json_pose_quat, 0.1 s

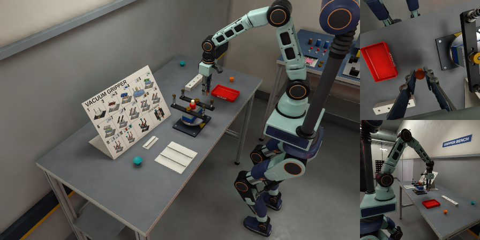R 477 78 955, 1 0 -100, 0 100 0, 27. Base. Camera -103 1245 1857, 41 -63 -65, -84 -54 0
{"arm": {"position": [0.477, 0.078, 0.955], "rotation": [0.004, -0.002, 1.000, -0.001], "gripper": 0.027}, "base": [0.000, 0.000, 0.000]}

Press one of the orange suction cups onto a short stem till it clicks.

{"arm": {"position": [0.494, 0.113, 0.993], "rotation": [0.002, -0.002, 1.000, 0.000], "gripper": 0.000}}
